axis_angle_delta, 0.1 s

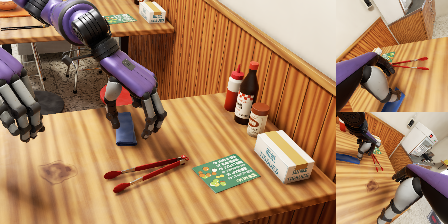R 759 -87 217, 0 0 -100, 100 0 0, 168, tips 26 -18 216, 37 182 218, 7 183 219, -22 184 213, -49 181 180. L 990 203 94, 3 0 -100, -100 -6 -3, 82, tips 26 -27 218, 41 -134 219, 11 -136 219, -18 -70 116, -37 -68 104. Camera 1494 -810 856, -30 80 -53, 91 40 8

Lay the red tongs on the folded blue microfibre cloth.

right position: 0.0 0.0 0.0; rotation: -0.56 0.76 0.32 0.1
left position: 1.0 -1.3 0.2; rotation: -0.15 -0.18 -0.97 6.2; gripper: 6.4; thumb: 0.0 -0.9 0.0; index: 0.0 1.2 0.0; middle: 0.0 1.2 0.0; ring: 0.0 0.0 0.0; little: 0.0 0.0 -0.1
